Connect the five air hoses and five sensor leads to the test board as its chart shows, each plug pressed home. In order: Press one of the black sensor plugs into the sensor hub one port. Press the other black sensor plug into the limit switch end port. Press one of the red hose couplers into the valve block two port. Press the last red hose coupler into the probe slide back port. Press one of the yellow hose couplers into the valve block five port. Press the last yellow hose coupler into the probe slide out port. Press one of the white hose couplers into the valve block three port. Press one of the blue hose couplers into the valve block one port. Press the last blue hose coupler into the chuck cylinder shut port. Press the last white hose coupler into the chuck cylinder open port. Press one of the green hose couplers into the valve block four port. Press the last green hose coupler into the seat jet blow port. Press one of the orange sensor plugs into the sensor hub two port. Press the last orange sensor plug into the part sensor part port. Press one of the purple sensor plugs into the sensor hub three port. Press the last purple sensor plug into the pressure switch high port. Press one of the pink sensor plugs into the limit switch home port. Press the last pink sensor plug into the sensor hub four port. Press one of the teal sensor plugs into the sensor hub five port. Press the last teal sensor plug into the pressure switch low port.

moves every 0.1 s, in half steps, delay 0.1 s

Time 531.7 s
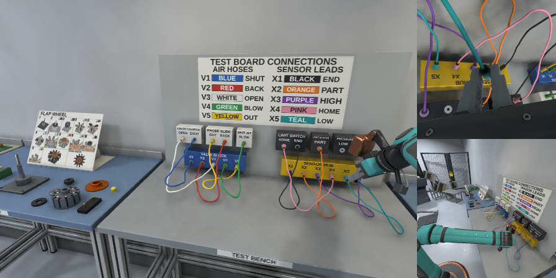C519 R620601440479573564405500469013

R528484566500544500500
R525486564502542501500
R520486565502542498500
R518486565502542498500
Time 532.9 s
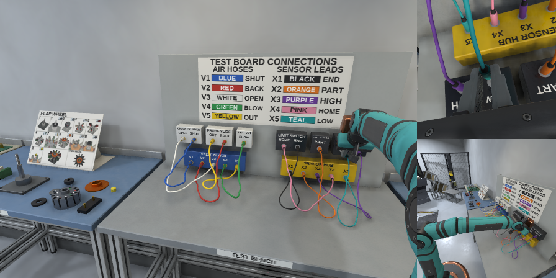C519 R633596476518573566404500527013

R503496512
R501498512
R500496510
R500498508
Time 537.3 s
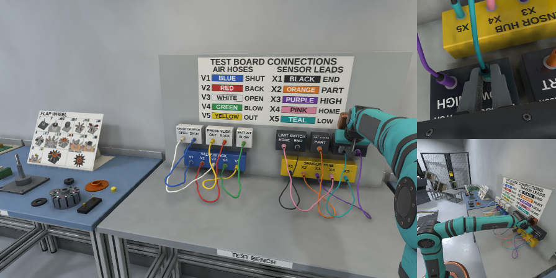C519 R634596484517573566403500525013

hold
R498496498500500500500
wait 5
R497496497500500500514
R498496498500500500512
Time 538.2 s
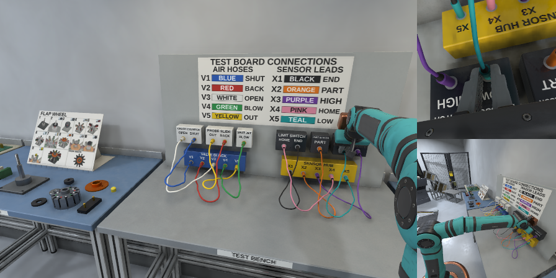C519 R634596484517573566403500525013

hold
hold
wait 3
R499494494
R497490488
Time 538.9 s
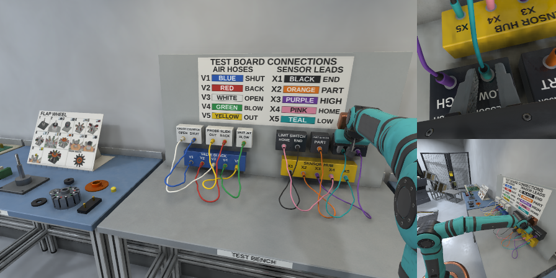C519 R634596484517573566403500525025

R495480479
R493472469
R491464459
R487458452500500500510
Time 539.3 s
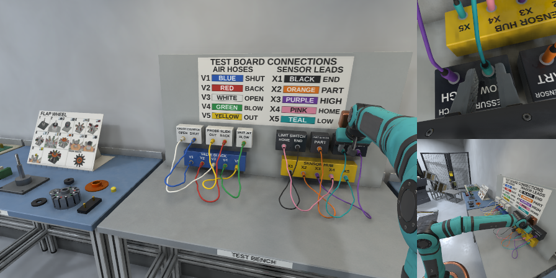C519 R633592479517573566403500525025

R482450438
R479442425500500500518
R473440414
R466442413500498500510
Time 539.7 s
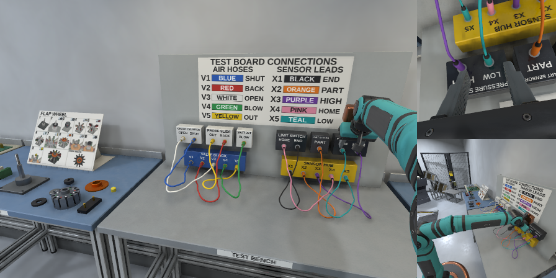C519 R630583467517573566403500525046

R459452415500494500500
R455458416500490500511
R452464416500488500500
R448468418502486500511
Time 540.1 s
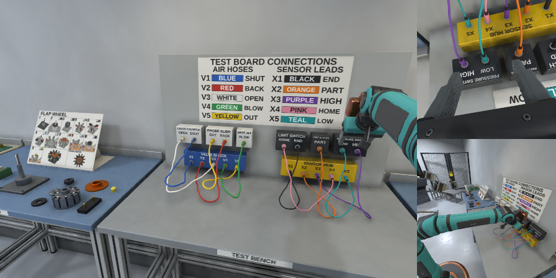C519 R623576454515573567402500522067

R447474426502484500500
R450480435502484500510
R458486451500488500500
R468490465500490500500
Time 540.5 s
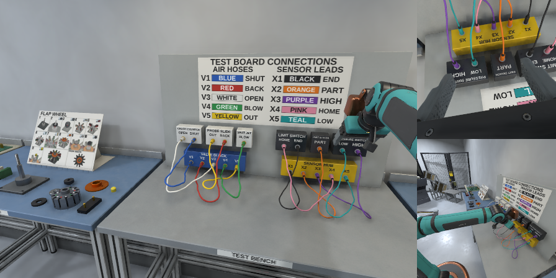C519 R614571440508572569401500512088

R480494477
hold
R496498496
hold
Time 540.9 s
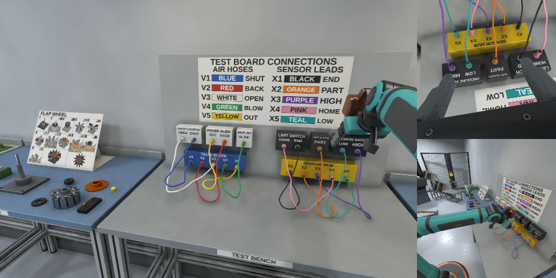C519 R611571438507572569400500509088

hold
hold
hold
hold
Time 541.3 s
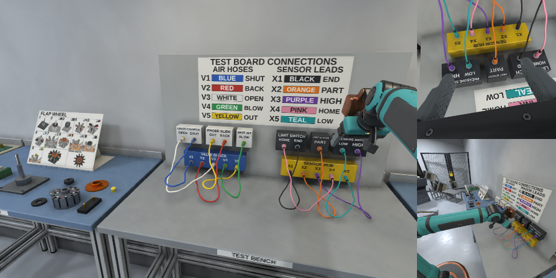C519 R611571438507572569400500509088

hold
hold
hold
hold
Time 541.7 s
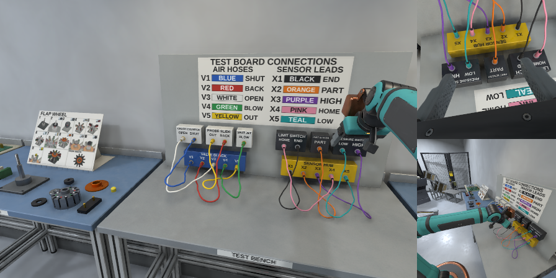C519 R611571438507572569400500509088

done
